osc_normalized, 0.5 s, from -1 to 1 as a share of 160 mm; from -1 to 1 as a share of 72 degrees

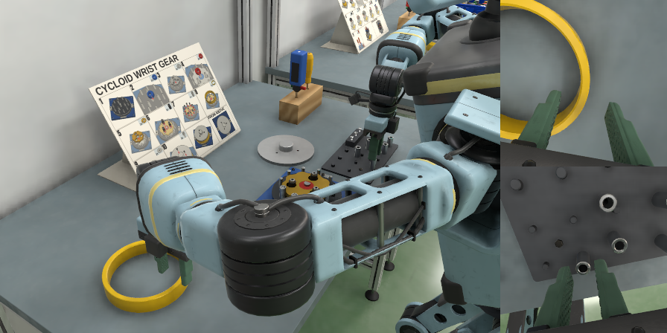R 298 -203 56, 0 0 -100, 0 -100 0, 24. L 459 431 66, 0 0 -100, -100 0 0, 47. Base. Camera 12 855 688, 46 -70 -54, -84 -54 0

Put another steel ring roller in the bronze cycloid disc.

[-0.003, 0.005, -0.045, 0.000, 0.000, 0.000, 0.57, 0.000, 0.000, 0.000, 0.000, 0.000, 0.000, 0.14, 0.000, 0.000, 0.000]
